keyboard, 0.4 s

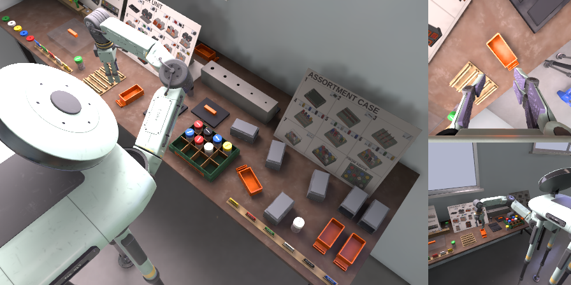R -399 1002 1008, 0 100 0, 6 0 -100, 56. Base. Camera 1143, 0 83 56, 100 0 0

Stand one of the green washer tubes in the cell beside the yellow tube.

B -7 67 -0.1
